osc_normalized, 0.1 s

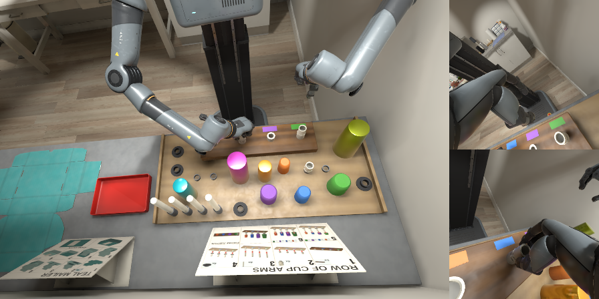R 378 15 104, 0 0 -100, -53 85 0, 22, tips 17 27 123, 25 66 124, 6 64 124, -13 42 57. L 324 260 270, 2 -1 -100, 100 0 2, 42, tips 17 -17 123, 26 -76 124, 6 -77 125, -13 -40 67. Base. Camera 848 23 948, -44 -9 -89, 8 99 -14

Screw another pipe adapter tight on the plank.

[0.002, -0.002, 0.000, -0.014, 0.002, -0.318, 0.85, 0.000, 0.000, 0.000, 0.000, 0.000, 0.000, 0.000, 0.000, 0.000, 0.000, 0.000, 0.000, 0.000, 0.000, 0.000, 0.000, 0.000, 0.000, 0.11, 0.000, 0.000, 0.000, 0.000, 0.000, 0.000, 0.000, 0.000, 0.000, 0.000, 0.000, 0.000, 0.000, 0.000, 0.000]
